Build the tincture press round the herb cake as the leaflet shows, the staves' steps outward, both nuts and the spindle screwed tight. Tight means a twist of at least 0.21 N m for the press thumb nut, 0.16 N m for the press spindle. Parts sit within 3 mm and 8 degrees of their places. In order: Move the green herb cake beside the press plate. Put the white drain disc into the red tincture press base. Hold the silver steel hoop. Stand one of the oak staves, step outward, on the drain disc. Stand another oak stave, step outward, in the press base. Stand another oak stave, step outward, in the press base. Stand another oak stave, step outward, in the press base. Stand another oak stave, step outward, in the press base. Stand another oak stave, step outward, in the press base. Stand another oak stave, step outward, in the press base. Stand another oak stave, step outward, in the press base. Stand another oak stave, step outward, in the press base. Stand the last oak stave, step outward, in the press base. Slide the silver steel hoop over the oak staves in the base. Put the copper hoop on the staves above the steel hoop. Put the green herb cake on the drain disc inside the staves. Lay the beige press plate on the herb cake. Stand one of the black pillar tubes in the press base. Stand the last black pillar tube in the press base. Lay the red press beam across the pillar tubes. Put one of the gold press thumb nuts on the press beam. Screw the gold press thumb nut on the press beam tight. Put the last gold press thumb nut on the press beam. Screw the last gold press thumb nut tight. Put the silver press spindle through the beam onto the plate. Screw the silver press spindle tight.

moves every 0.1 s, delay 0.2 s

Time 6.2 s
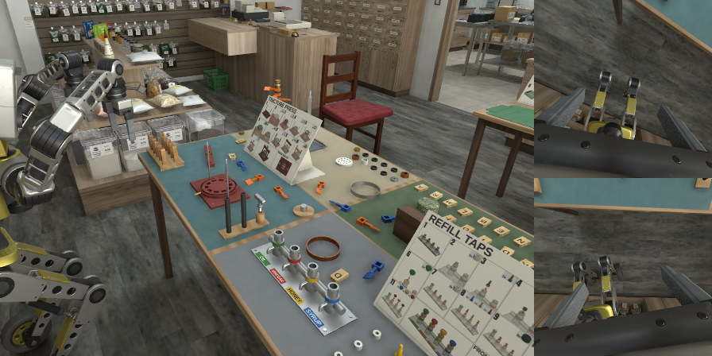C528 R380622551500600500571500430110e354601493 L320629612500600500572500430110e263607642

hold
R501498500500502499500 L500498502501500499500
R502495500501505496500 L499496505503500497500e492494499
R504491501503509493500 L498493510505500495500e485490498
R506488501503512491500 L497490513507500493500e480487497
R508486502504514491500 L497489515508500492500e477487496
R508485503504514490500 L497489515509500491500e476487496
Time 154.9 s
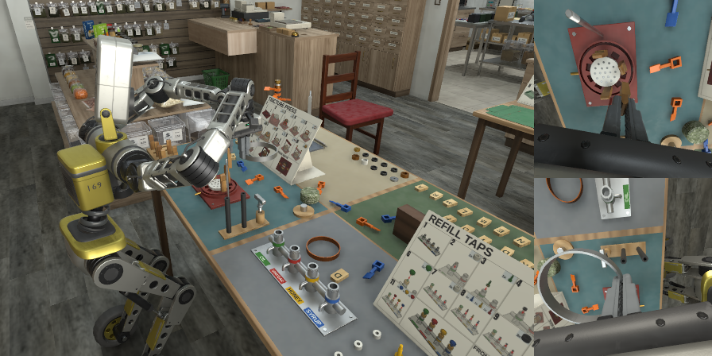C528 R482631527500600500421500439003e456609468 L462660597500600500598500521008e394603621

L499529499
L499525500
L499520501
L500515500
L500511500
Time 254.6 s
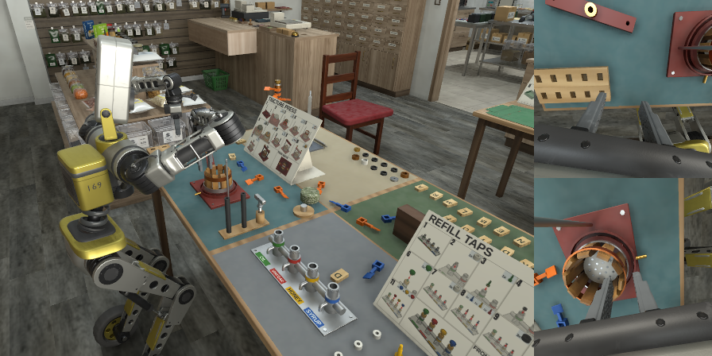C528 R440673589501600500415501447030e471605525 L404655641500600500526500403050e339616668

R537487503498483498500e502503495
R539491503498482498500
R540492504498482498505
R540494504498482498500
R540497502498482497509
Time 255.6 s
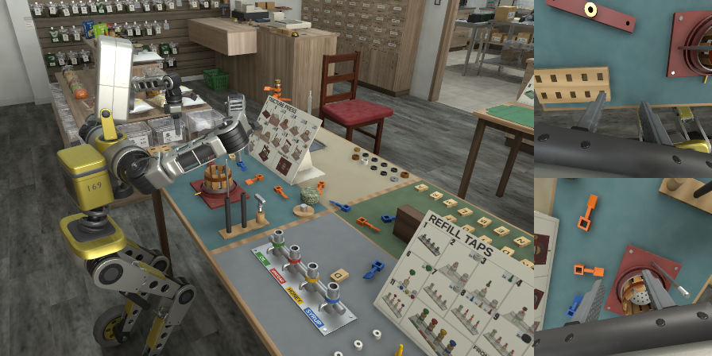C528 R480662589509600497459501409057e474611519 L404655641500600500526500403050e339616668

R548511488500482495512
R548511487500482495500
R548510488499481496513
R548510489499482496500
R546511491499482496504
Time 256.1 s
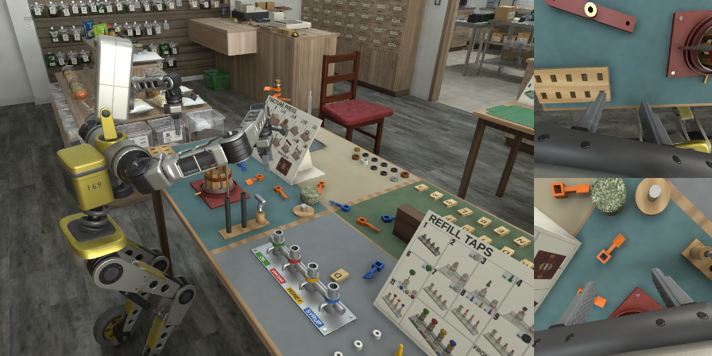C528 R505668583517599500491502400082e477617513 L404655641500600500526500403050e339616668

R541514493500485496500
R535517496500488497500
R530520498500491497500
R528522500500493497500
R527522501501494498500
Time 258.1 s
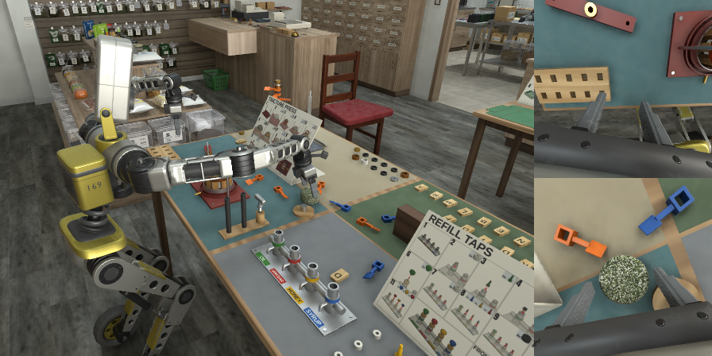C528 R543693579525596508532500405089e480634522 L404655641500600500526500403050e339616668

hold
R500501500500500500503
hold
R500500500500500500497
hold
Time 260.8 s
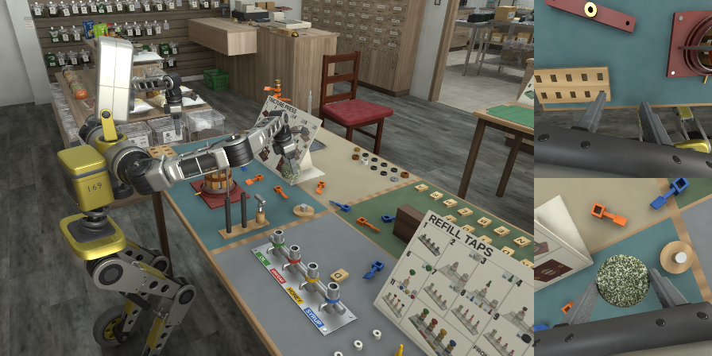C528 R521671586525596508532500405075e477620516 L404655641500600500526500403050e339617668

R454492512500498500500
R453492513500498501500
R453492515500498501500e495487510
R454493515500498501500
R454493514500498500500
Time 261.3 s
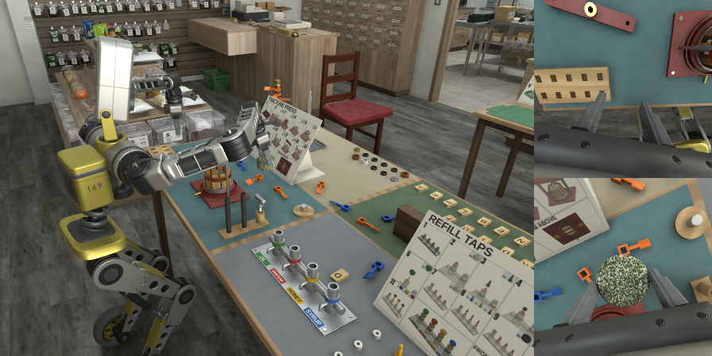C528 R497666593525596509535500406075e476615517 L404655641500600500526500403050e339617668

R455494511500498500500
R457495509
R458499502500498501500
R459502497
R461504493500498500500
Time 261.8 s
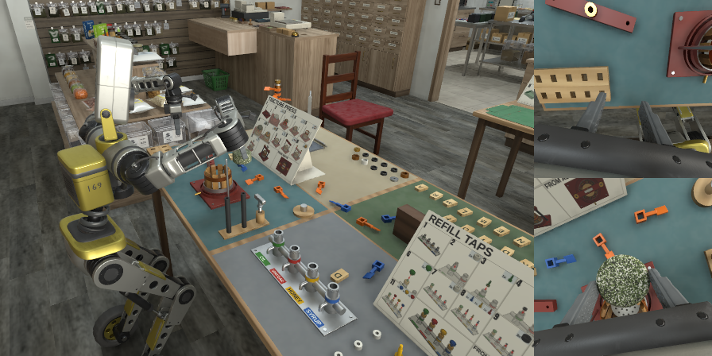C528 R473662600525596510538500408075e473610523 L404655641500600500526500403050e339616668

R463504492500498500500e496491503
R470507492
R479509493
R489510495
R494507497
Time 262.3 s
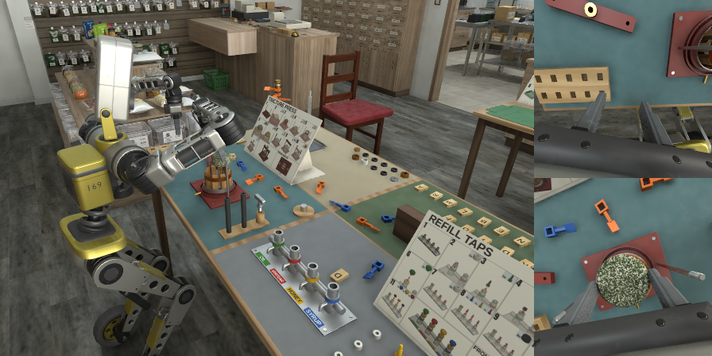C528 R453664596524596511541500409075e471606526 L404655641500600500526500403050e339616668

hold
R499501500500499500500
R500500500
hold
hold
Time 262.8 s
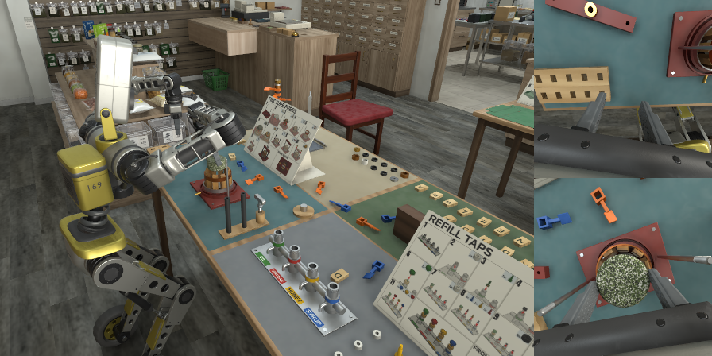C528 R450668595524597511541500409075e471607526 L404655641500600500526500403050e339616668

R501502500
R502504501
R502507501
R502509502
R501511501
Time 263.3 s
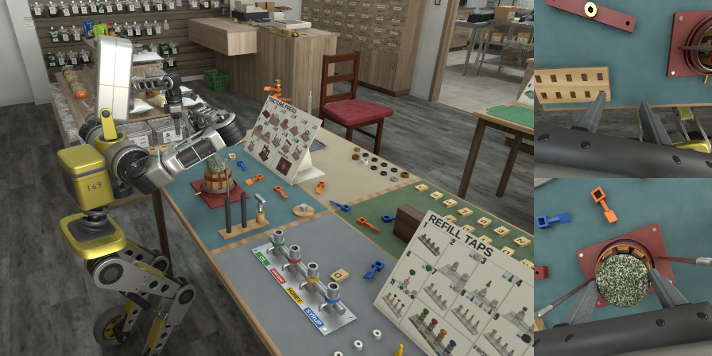C528 R450669595524597511542500409075e471607526 L404655641500600500526500403050e339616668

R500512500
R500511500
R501508500
R501506500
R500504500
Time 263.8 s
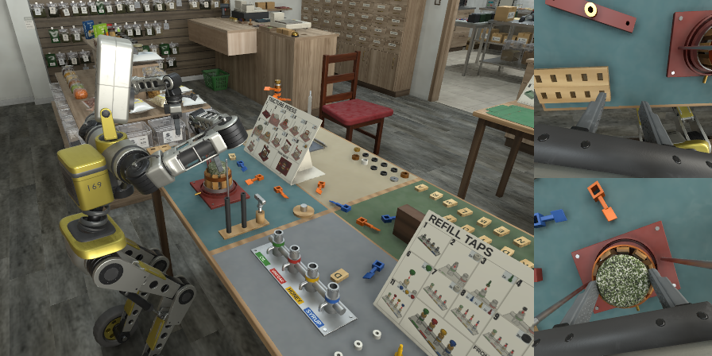C528 R451675596524597511542500409075e472610527 L404655641500600500526500403050e339616668

hold
R500500500
hold
hold
R500500500500500500519
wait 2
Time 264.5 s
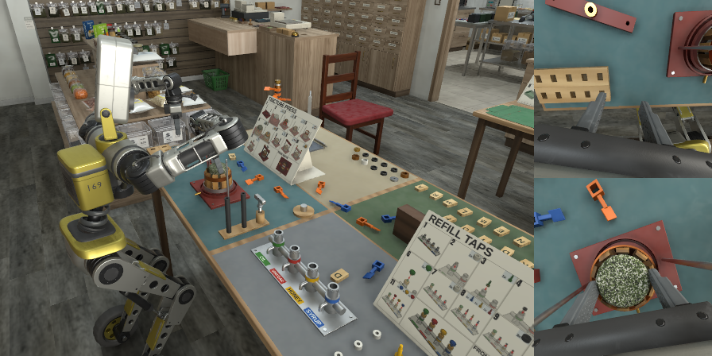C528 R451676596524597511542500409075e473611528 L404655641500600500526500403050e339616668

hold
hold
hold
R501493501499500501496
R503486502499500502500
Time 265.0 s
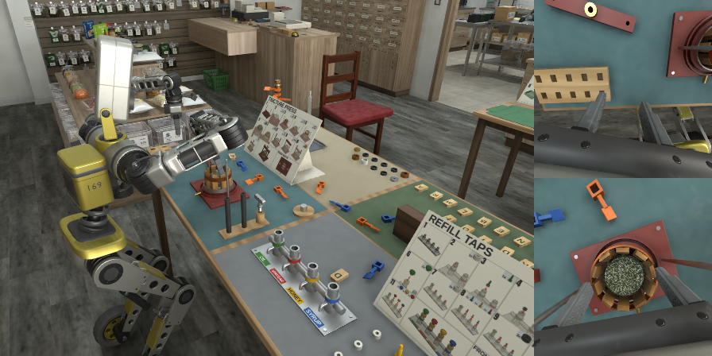C528 R451676596524597511542500409094e473611528 L404655641500600500526500403050e339616668

R509482503499501503494
R517483503499503503500
R531487504498505504494e501500493
R543492505498507504500
R549496505499508505494
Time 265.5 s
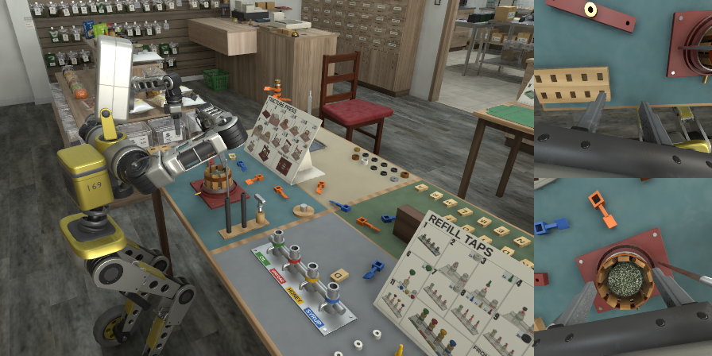C528 R456669597520598508539500408078e473610526 L404655641500600500526500403050e339616668

R548498502499508504500
R546501492499507503494
R543505482499506503500
R542507473499506503494e505508477
R541508469499506502500
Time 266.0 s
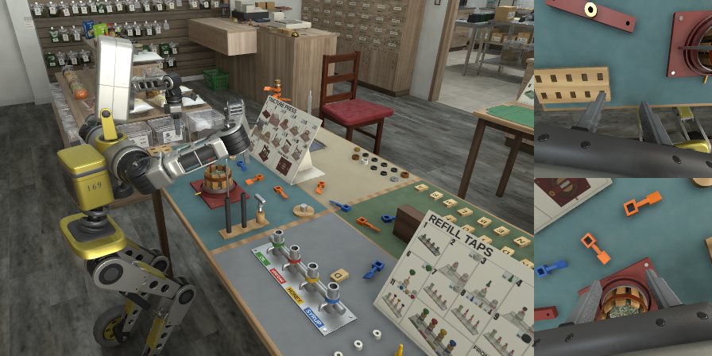C528 R481668596513599504527500404066e475614523 L404655641500600500526500403050e339616668

R539507469500506502494
R538509469500506502500
R538509469500506503494
R537510469499505503500
R537509470499505502500
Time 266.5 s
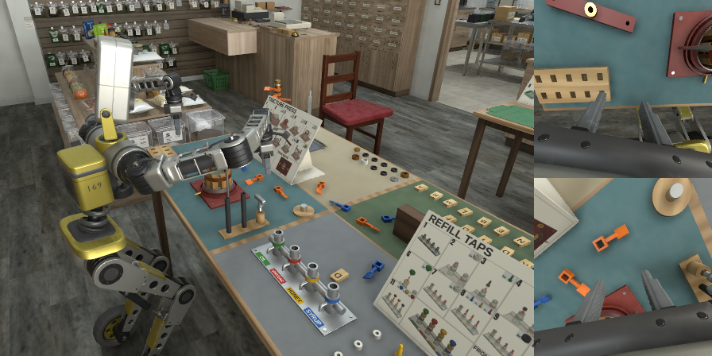C528 R502672580508600502516501401048e477619511 L404655641500600500526500403050e339616668

R536510471499506502500e501505493
R535511472499506502500
R534514474500505502500
R528517478500504502503
R522519483
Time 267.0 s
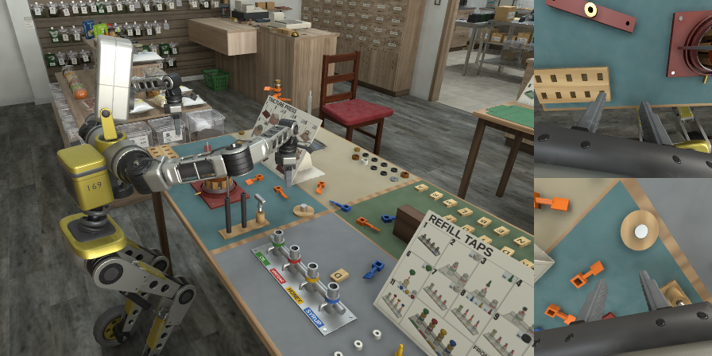C528 R521677565503600500506500400048e478623506 L404655641500600500526500403050e339616668

R519521486500502500495
R518521486500502500500
R515517489
R511512493500501500500
R505507496
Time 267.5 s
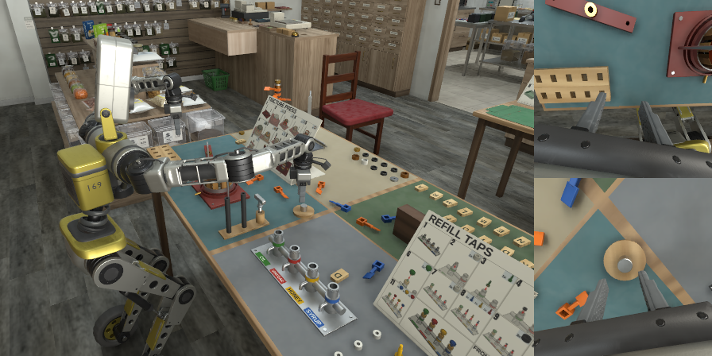C528 R533688556500600500501500400046e479629507 L404655641500600500526500403050e339616668

hold
R500500500
hold
R500500500500500500503
R500504500
R501508500500500500494
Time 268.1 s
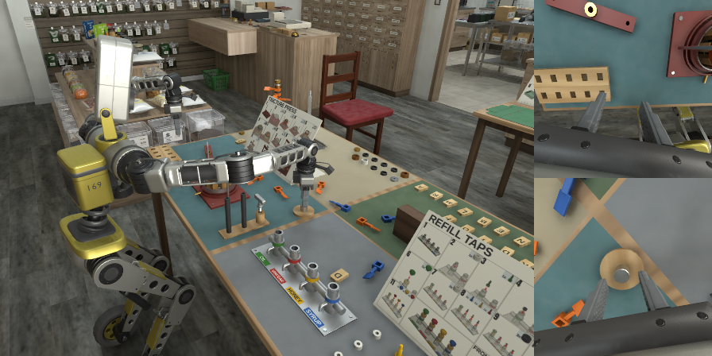C528 R535691555500600500501500400046e480631508 L404655641500600500526500403050e339616668

R501511501
R500513502500500500495
R499512502
R499510501
R499507501
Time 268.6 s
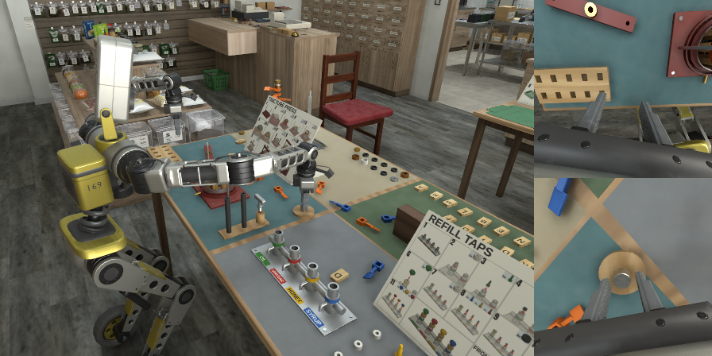C528 R535695555500600500501500400038e480633509 L404655641500600500526500403050e339616668

R499505501
hold
R500501500500500500503
hold
R500500500500500500496
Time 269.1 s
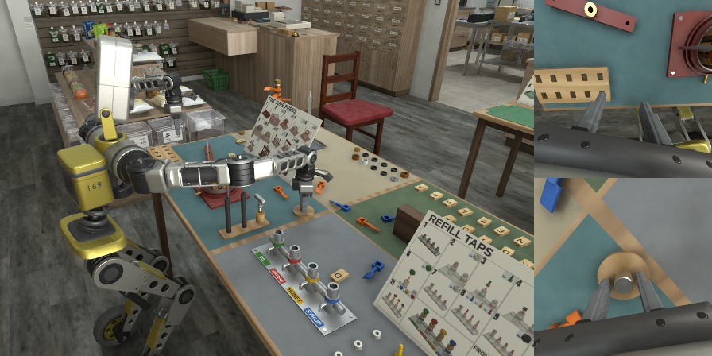C528 R535698555500600500501500400038e480635509 L404655641500600500526500403050e339616668

hold
hold
R500500500500500500492
hold
R500500500500500500492
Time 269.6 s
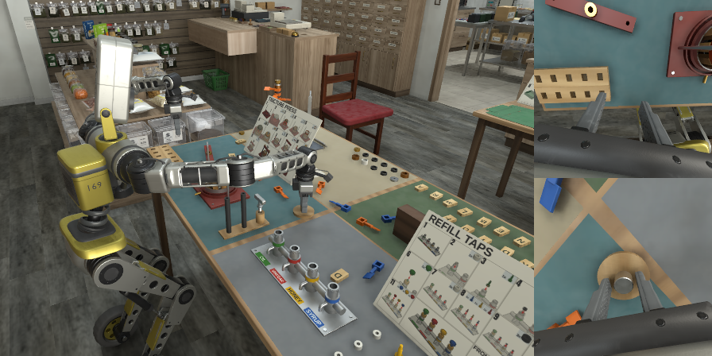C528 R535698555500600500501500400037e480635509 L404655641500600500526500403050e339616668

hold
R500500500500500500492
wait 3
R501495500
R501489501
R499482502
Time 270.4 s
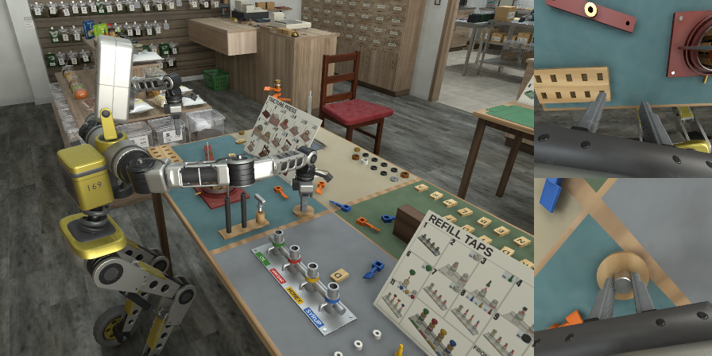C528 R535698555500600500501500400025e480635509 L404655641500600500526500403050e339616668

R496477504
R488471511
R480467518
R475464521e497480501
R473465520
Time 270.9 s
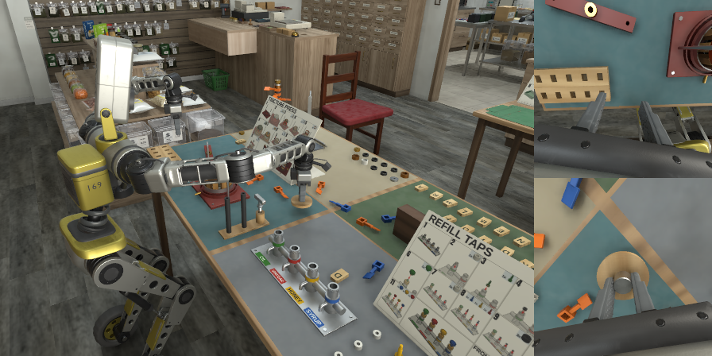C528 R531687559500600500501500400025e480631508 L404655641500600500526500403050e339616668

R468473523
R464482526
R460488527
R459491526
R460491527e497490510
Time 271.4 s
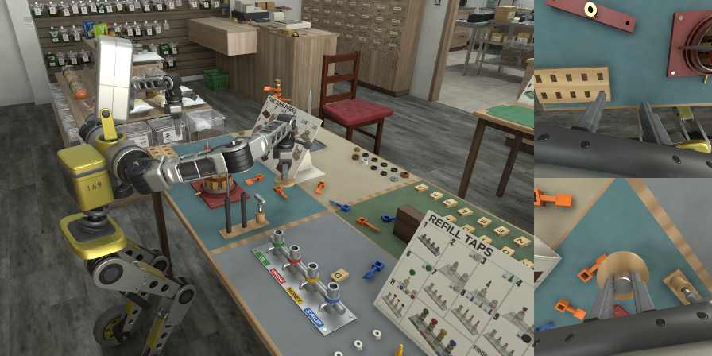C528 R515673571501600500501500400025e478622509 L404655641500600500526500403050e339616668

R461491528
R460491528
R459491527
R459491528
R461492527
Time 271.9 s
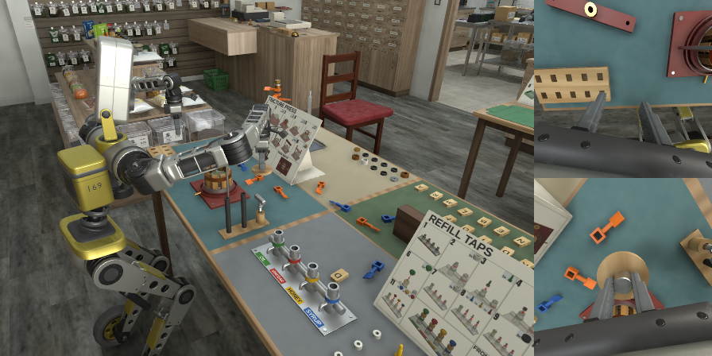C528 R493668585501600500501500400025e477618514 L404655641500600500526500403050e339617668

R462493526e494489523
R462495523
R461499513
R460503502
R460503495
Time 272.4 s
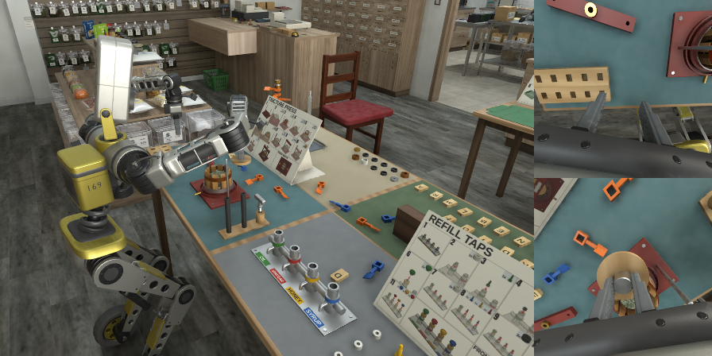C528 R472665598501600500501500400025e474613526 L404655641500600500526500403050e339616668

R462503494
R468505495e497494501
R477508496
R486509496
R493508497
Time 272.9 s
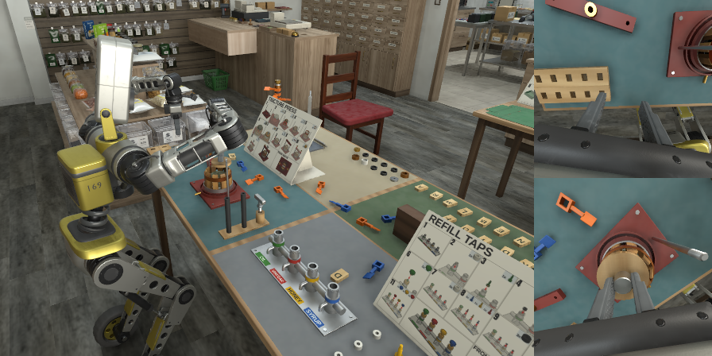C528 R453667596501600500501500400025e473610527 L404655641500600500526500403050e339616668

hold
R500501500
hold
hold
R500502500
R499504500
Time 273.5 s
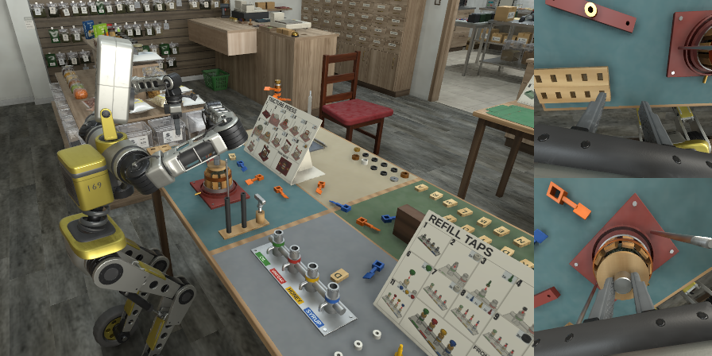C528 R451670595500600500501500400025e473610527 L404655641500600500526500403050e339616668

R499506500
R499507501
R500509501
R500511501
R500511500
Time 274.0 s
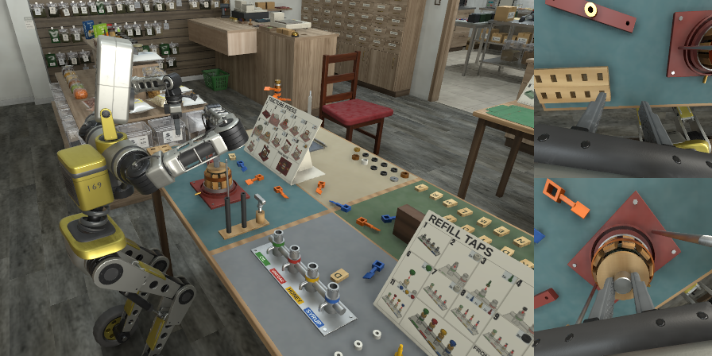C528 R450673596500600500501500400025e473612527 L404655641500600500526500403050e339616668

R500511500
R500509500
R500506500
R500504501
R500503501
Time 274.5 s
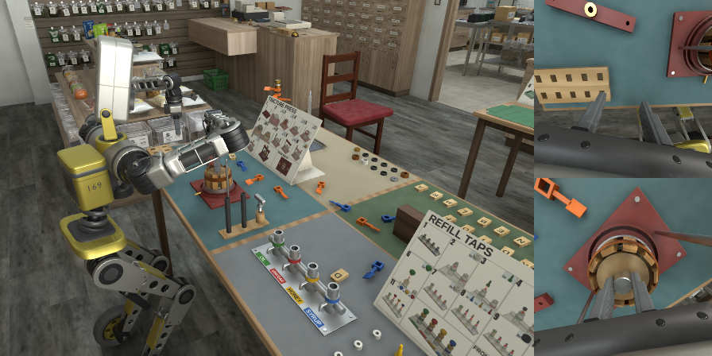C528 R450678596500600500501500400025e474614528 L404655641500600500526500403050e339616668

hold
hold
R500502500500500500515
R500502500500500500513
hold
hold
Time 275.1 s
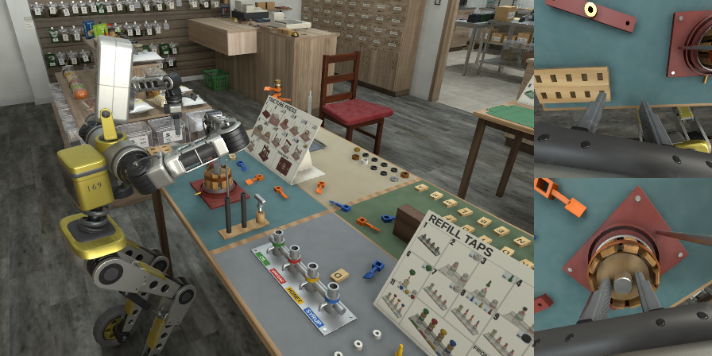C528 R450679596500600500501500400039e474615529 L404655641500600500526500403050e339616668

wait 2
R501493500
R501486500
R502477500
R504471500e495486496
R514466499500499500500
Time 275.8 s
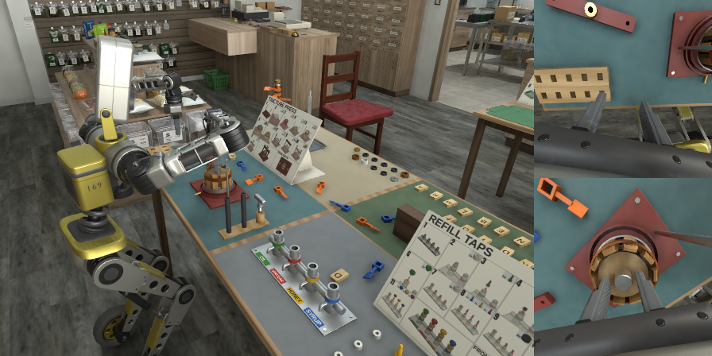C528 R450676596500600500501500400038e474614528 L404655641500600500526500403050e339616668

R524465496500498500500
R533466491500497500500
R535469486500497500500
R534478476500497500500
R531488465
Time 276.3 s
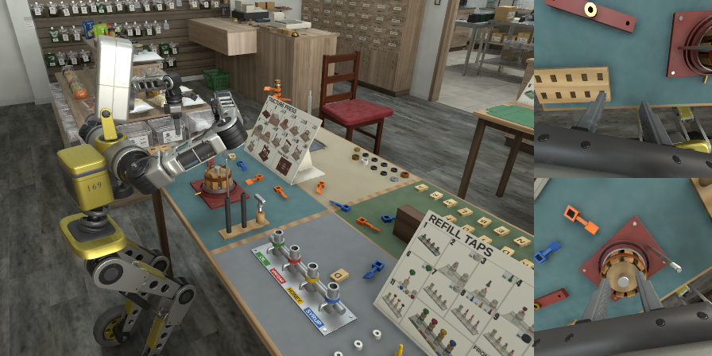C528 R462658593500600500504500400038e473609523 L404655641500600500526500403050e339616668

R531495459499498500500e502505461
R530496458499497500500
R524496466
R517496476500499500500
R509498489500499499500 L500500500
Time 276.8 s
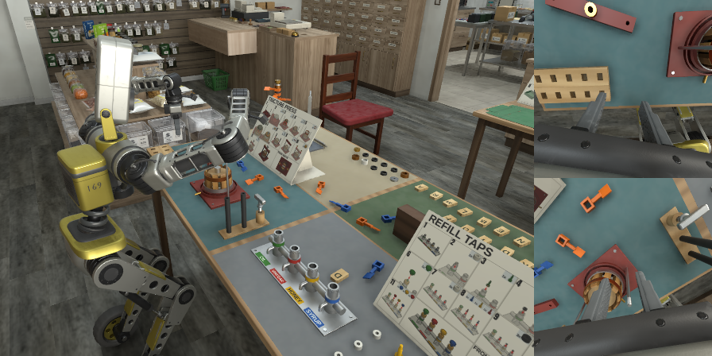C528 R478652575500600500509500400038e474611506 L404655641500600500526500403050e339616668

R503499497
R500500500
hold
R500500500
R500495500e500493501 L500495500e500494500
R500487500e500485501 L500487500e500486500
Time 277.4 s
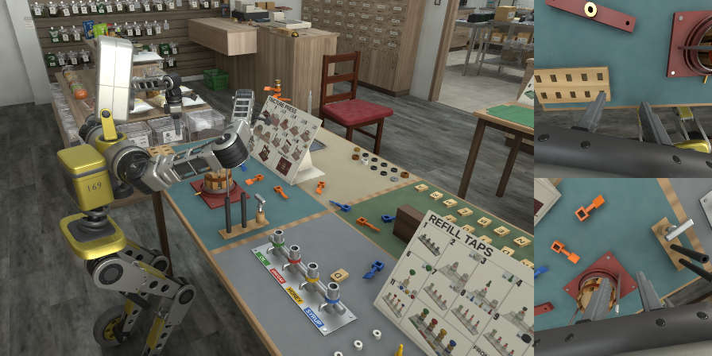C528 R482652570501600500510500400038e474613500 L404655641500600500526500403050e339616668

R500479500e500479501 L500479500e501479500
R500477500e500477501 L500476500e501477500
R500478500e500477501 L500477500e500477500
R500483500e500481500 L500483500e500481500
R500491500 L500492500
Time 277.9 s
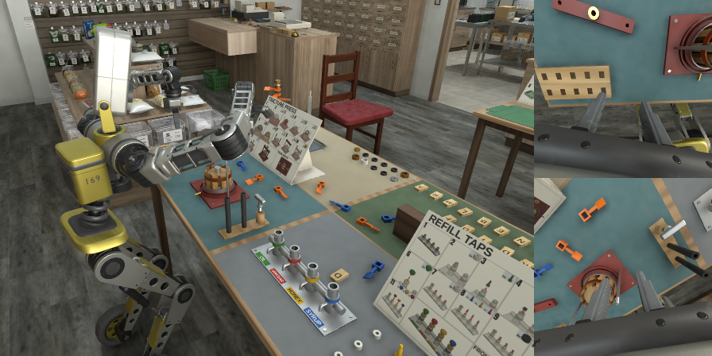C528 R482644570501600500510500400038e474605500 L404647641500600500526500403050e339609668

hold
R500500500
hold
hold
L500499500
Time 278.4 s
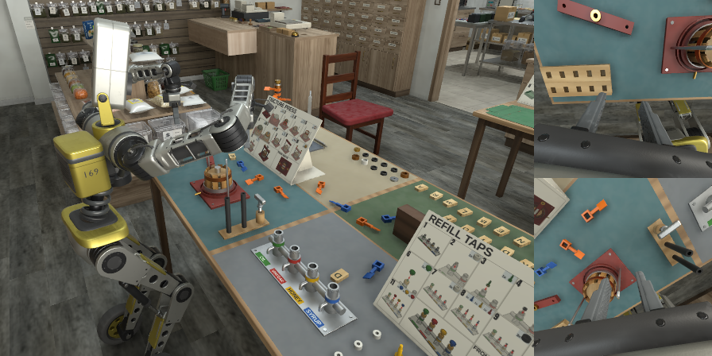C528 R482639570500600500510500400038e474600500 L404643641500600500526500403050e339604668

B500500497
B500500491
B499500484
B499500476
B499500469
